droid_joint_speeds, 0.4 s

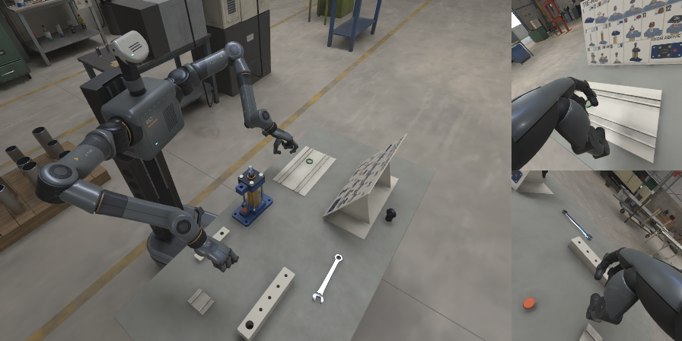R joints 90 94 -118 114 52 -28 64, 581 -376 937, 0 0 -100, 100 0 0, 14, tips 17 26 108, 26 67 109, 6 44 75, -13 41 67. L joints 87 80 -119 119 29 -48 128, 584 265 901, 13 -19 -97, -85 -52 -1, 25, tips 17 -18 108, 26 -74 109, 6 -44 75, -13 -40 67. Torso joints 664. Base. Camera 920 -744 1839, -32 64 -70, 92 40 -6

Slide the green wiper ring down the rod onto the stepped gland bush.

[0.00, 0.00, 0.00, 0.00, 0.01, 0.00, -0.01, 0.86, 0.000, 0.000, 0.000, 0.000, 0.000, 0.000, 0.000, 0.000, 0.000, 0.000, 0.000, 0.000, -0.28, -0.24, 0.04, -0.79, 0.00, 0.55, 0.14, 0.74, 0.000, 0.000, 0.000, 0.000, 0.000, 0.000, 0.000, 0.000, 0.000, 0.000, 0.000, 0.000, -0.002, 0.000, 0.000, 0.000]
